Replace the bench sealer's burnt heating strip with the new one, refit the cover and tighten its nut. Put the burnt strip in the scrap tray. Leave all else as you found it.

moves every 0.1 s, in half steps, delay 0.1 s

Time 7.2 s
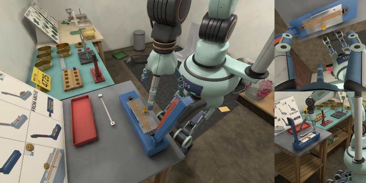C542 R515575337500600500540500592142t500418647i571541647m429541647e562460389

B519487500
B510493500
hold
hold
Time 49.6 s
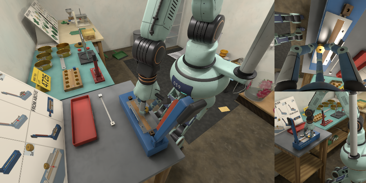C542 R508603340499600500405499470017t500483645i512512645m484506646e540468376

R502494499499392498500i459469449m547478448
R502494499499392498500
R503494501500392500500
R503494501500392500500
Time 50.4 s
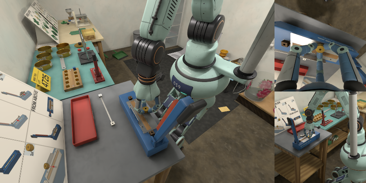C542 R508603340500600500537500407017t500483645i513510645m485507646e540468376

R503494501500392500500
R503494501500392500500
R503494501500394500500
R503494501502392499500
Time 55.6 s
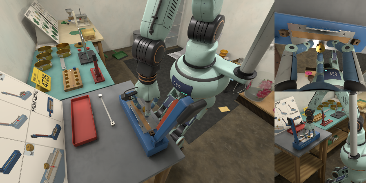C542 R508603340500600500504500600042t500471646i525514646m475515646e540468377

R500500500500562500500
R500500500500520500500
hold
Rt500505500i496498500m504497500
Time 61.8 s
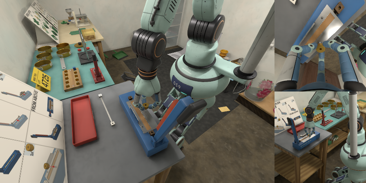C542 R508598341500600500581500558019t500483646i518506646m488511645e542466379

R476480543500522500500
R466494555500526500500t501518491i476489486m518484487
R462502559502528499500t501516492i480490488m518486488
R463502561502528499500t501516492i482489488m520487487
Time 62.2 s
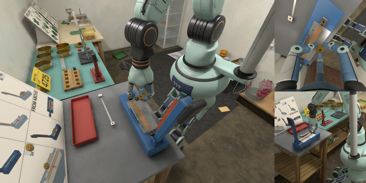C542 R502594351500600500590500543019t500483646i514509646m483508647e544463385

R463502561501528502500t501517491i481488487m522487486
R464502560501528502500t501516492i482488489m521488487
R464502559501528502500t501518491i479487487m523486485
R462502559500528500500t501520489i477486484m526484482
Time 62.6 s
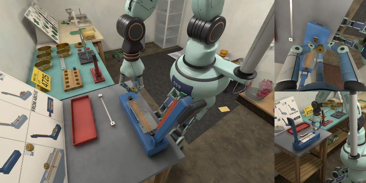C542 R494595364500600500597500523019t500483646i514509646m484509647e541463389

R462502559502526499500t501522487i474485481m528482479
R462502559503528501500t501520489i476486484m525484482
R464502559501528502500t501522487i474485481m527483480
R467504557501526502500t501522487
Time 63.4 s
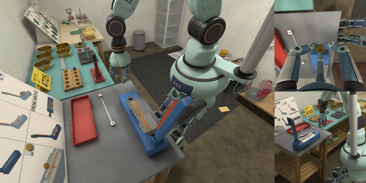C542 R479599386501600500599499488019t500483646i514509646m484509647e532467394

R494532515501506502500t501516492
R498534505t501516492i482490489
R500534500
R499532498
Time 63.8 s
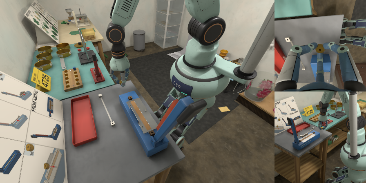C542 R478607389500600500599500485019t500482646i515509646m484509647e525470394

R500532500
R500530500
R502520499
hold
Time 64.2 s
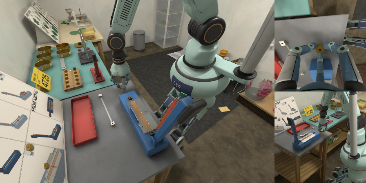C542 R478614388500600500599500485019t500482646i515509646m484509647e520474393

hold
hold
R498508501
R498516501
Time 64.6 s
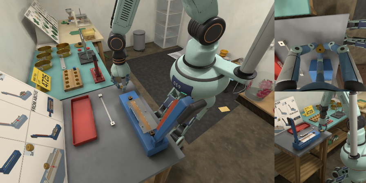C542 R478614388500600500599500485019t500482646i515509646m484509647e520475393

R500518500
R500516500
R500514500
R500510500
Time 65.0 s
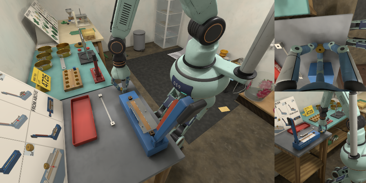C542 R478618389500600500599500485019t500482646i515509646m484509647e517477392

R500504500
hold
hold
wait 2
R500502500
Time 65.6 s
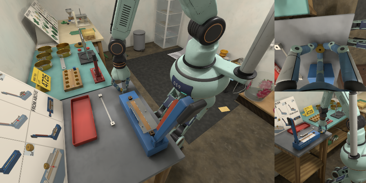C542 R478619388500600500599500485019t500482646i515509646m484509646e516478392

Ri482490490m521487486
hold
Rt500518491i479489488m523485484
Rt500516492i481491489m520486486
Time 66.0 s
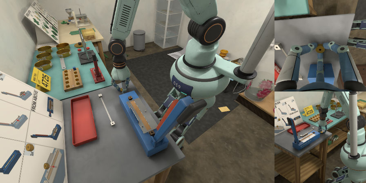C542 R478619388500600500599500485019t500482646i515509646m485509646e516478392

Rt500512495i486493493m515490491
Rt500504499i495497498m505496498
Rt500499500i501500500m499501500
Rt500497500i503502500m498502500
Rt500495500i504503500m496502500
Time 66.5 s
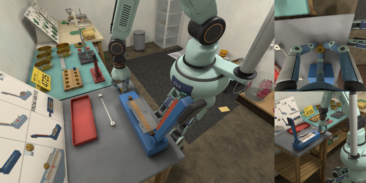C542 R478619389500600500599500485022t500481647i517509646m483510647e516478392

Rt500491500i508505500m492504500
Rt500491500m493504500
Rt500492499i504502500m495503500
Rt500497500m498501500
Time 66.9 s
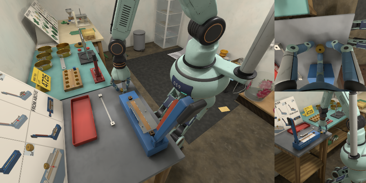C542 R478619388500600500599500485039t500472647i523514646m477513646e516478392

Rt500501500
R500498500
R500488500
R500478500
R500472500
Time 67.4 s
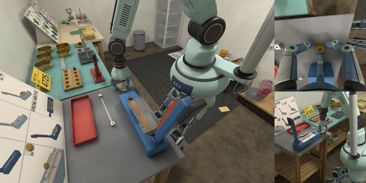C542 R478618388500600500599500485040t500472646i524514646m476514646e517477392

R500474500
R500484500
hold
hold
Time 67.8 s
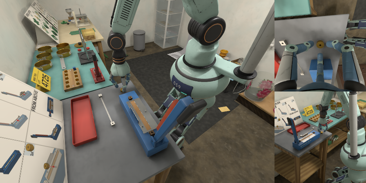C542 R478613388499600500599501485040t500472646i524514646m476514646e520474393

R501476497500498500500
R503452494500496500500
R504444491500496500500
R505446488500494500500
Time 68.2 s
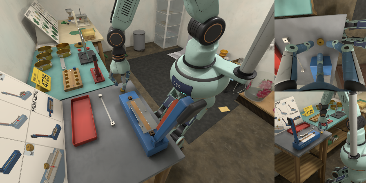C542 R478608388499600500599501486040t500472646i524514646m476514646e524471394

R509454475499492498500
R515466460499488498500
R515472453500486500500
R514474451502486499500
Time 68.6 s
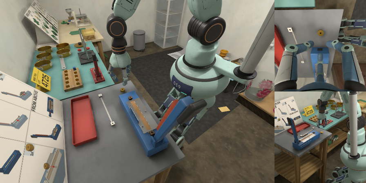C542 R480597382499600500600500493040t500472646i524514646m476514646e533466393

R517482443500484500500t500506498i492496497m508496497
R522496436499480498500t500503500i498499500m502499500
R523502433499478498500t500506498i492495497m508496497
R522502431500478500500t500500501i501501502m499501502
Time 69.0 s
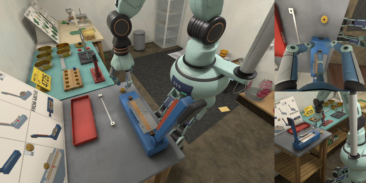C542 R485594370500600501600500506031t500475645i520512645m480512645e537465390

R523500433500478500500t500505499i493496498m507496498
R524500435497478499500t500500501i502501502m498501502
R523500433497478499500t500505498i493496497m507496497
R522500431499478498500t500498501i503501501m497502501
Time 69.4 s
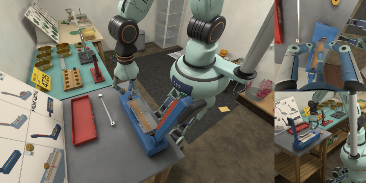C542 R490594355500600501597500523024t500479645i516510645m483510645e538466385

R524500430500478500500t500505498i493496497m507496497
R522502436498480501500t500512495i485491492m515491492
R516508455497486499500t500520490i476486484m524486485
R511516474499492498500t500495503i508505504m493504504
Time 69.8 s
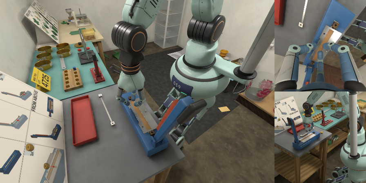C542 R495594340499600501592500538012t500483644i511506643m488507643e539467380

R507520483500494500500t500488506
R506518485
R502510492m493504503
hold
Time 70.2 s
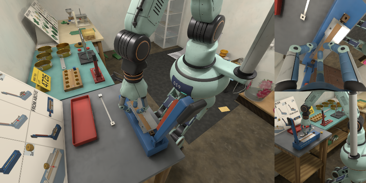C542 R497598335500600501590500543023t500479646i517510646m484509646e537470376

R500500500
hold
hold
R500506500
R499514498
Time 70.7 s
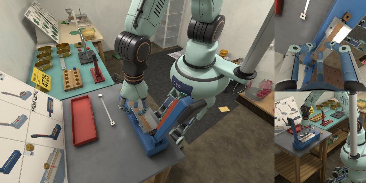C542 R497598335499600500590500543027t500478647i519511646m481511647e537470376

R499518498
R500516500
R498514501
R498514501
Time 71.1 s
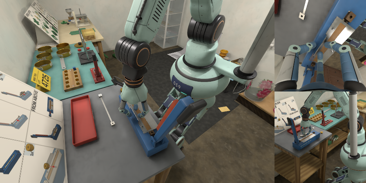C542 R497602335500600500590500543027t500478647i519511646m481511647e535471374

R500510500
hold
hold
Rt500505500i496498500m505498500
hold
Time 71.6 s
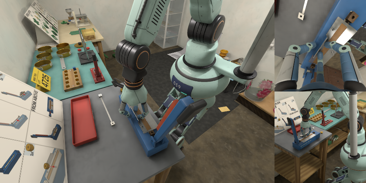C542 R497604335500600500590500543027t500478647i519511646m481511647e534472373

Rt500505500i496497500m505497500
Rt500505500i496497500m505497500
Rt500505500i496497500m505497500
Rt500505500i496498500m505497500
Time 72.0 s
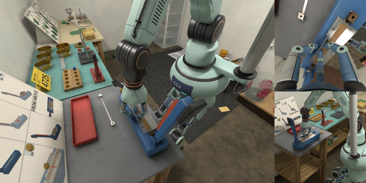C542 R497604335500600500590500543015t500485647i514508647m487508647e534472373

Rt500505500i495498500m505497500
Rt500505500i495498500m505497500
Rt500501500i495497500m506497500
Rt500500499i495497500m505496499
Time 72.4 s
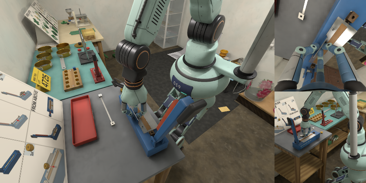C542 R497604335499600500590500543005t500489647i509506647m492505648e534472373

Rt500508496i493495495m509494494
Rt500521489i480487484m521486483
Rt500530480i469482470m532481469
Rt500531477i467480466m533479465
Rt500530478m534479464
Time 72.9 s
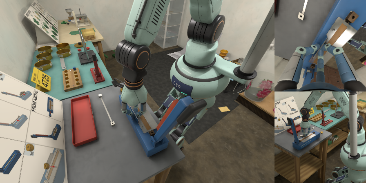C542 R497604335500600500590500543000t500491646i506504646m495504646e534472373

Rt500529479m533479465
Ri468480468
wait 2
R500496500
hold
R500496500
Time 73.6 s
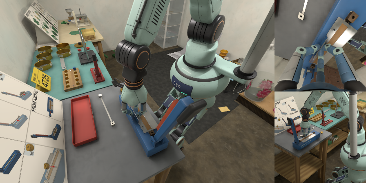C542 R497603335499600500590500543000t500492646i505504645m496504646e535472373

R500494500
R500494500
R500496500
hold
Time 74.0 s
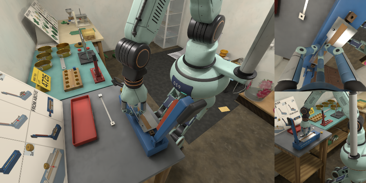C542 R497602335499600500590500543000t500492646i505504645m496504646e535472374

R500498500
hold
hold
R500494500
R500490500
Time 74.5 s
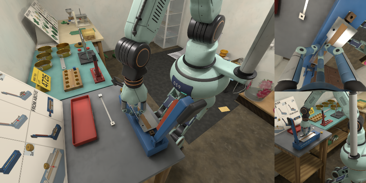C542 R497602335499600500590500543000t500492646i505504645m496504646e535472374

R500488500
R500488500
R499488498
R499488498
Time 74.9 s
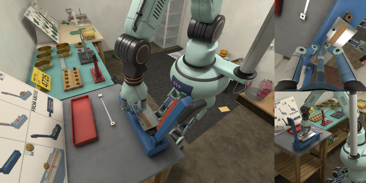C542 R497600335499600500590500543000t500492646i505504645m496504646e536471375

R500492500
hold
hold
R491492487
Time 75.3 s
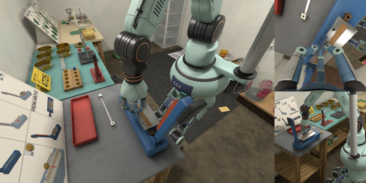C542 R497598335499600500590500543000t500492646i505504645m496504646e537470376

R480484472
R472490456
R465500444
R460504440
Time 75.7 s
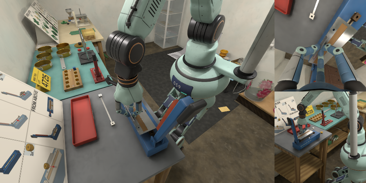C542 R492596327500600500590500543000t500492646i505504645m496504646e535472373

R458504439
R460504440
R459504438
R458504436
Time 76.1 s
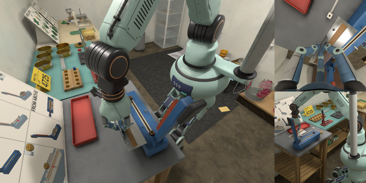C542 R483597314500600501590500543000t500492646i505504645m496504646e530480365

R461508441
R471526454
R478544469
R489552483
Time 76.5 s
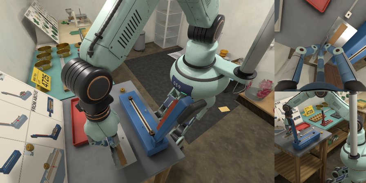C542 R475601302500600501590500543000t500492646i505504645m496504646e524491357

R495552496
R498548501
R500548500
R501536502
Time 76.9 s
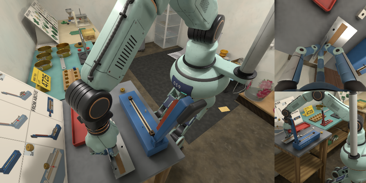C542 R474613301500600501590500543000t500492646i505504645m496504646e521498354

R501520502
R501510502
R500506500
hold
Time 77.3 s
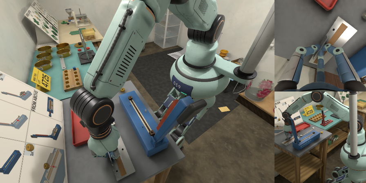C542 R474617301500600500590500543000t500492646i505504645m496504646e520501352

hold
hold
R500502500
hold
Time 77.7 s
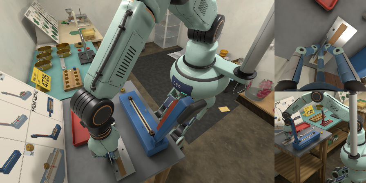C542 R474618301500600500590500543000t500492646i505504645m496504646e520501352

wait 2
Rt500516491i481489486m519488485
Rt500501500i499500500m501500500
Rt500498500i502501500m498501500
Rt500496500i503502500m497501500
Rt500491499i508503499m490504499
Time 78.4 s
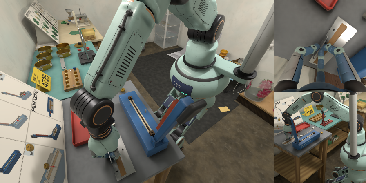C542 R474618301500600500590500543003t500489647i507506646m494506647e520501352

Rt500489499i508503500
Rt500494500m491503500
hold
R500494500t500500501i503501501
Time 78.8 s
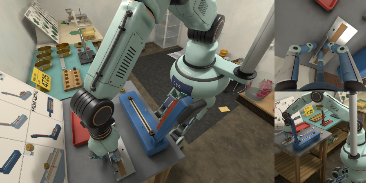C542 R474618301500600500590500543021t500480646i515509646m485509646e520501352

R500482500m498501500
R500472500t500498500i503502500m498501500
R500470500t500498500m498501500
R500478500i502501500
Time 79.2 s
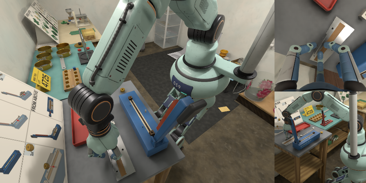C542 R474614301499600500590500543025t500479647i518510646m482510646e520499353

R500490500
hold
hold
R500478504500506500500
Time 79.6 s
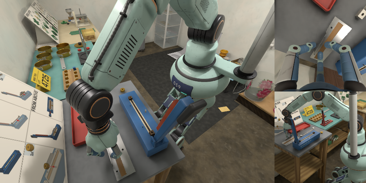C542 R474612301499600500590500543027t500478647i519511646m481511646e521498354

R503456510500514500500
R502450512500518500500
R502454512500518500500
R504464520500522500500
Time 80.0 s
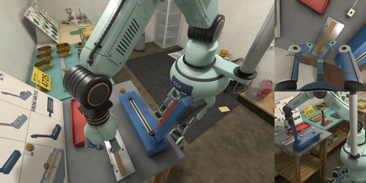C542 R475603303499600500594501533027t500478647i519511646m481511646e523493356

R506474528499524498500
R507480530501524497500
R507480530502524499500
R507482530500524500500
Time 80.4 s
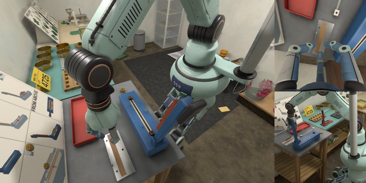C542 R476597309500600500599500516027t500478647i519511646m481511646e525487361

R508482532500524500500t500499500m499500500
R511490537500526500500
R515498544502532499500t500499500i501501500m499501500
R517500548502534499500
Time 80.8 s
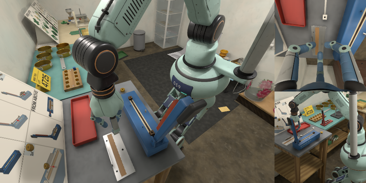C542 R478594317500600500600500496028t500477647i519511646m481511646e528481366

R514498547500532500500t500499500i502501500m499501500
R514500547500532500500
R514500547500532500500t500498500m499501500
R514500547500532500500t500499500
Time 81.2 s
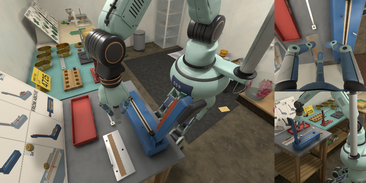C542 R481594327499600500596500471031t500476647i521512646m480512647e530476372

R517500548502534499500t500499500i501501500m499501500
R516500546502532499500m499500500
R514500547500532500500t500499500i501501500m499500500
R515502549500532500500m499500500
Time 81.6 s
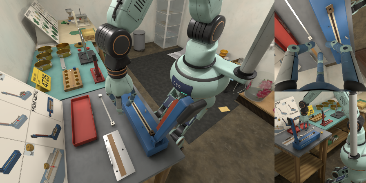C542 R485594338499600500585500448033t500475647i521513647m479513647e533471377

R515500549502532499500t500498500i501501500m499501500
R516498546502532499500t500499500
R515498544500534500500t500499500i501501500m499501500
R516500546500532500500t500499500i501500500
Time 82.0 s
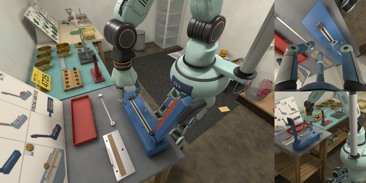C542 R488594348500600500569500428036t500474647i522513647m478513647e536468382

R514502547502532499500m499500500
R510514540500534500500
R506524531500534500500
R502518517502520499500
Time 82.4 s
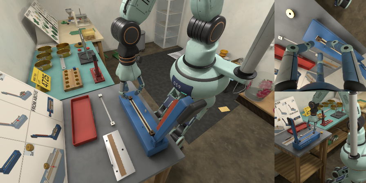C542 R491596358499600500549500413037t500473647i523513647m477513647e538465386

R501508506
hold
hold
R500506500t500501500i499499500m501499500
R500514500
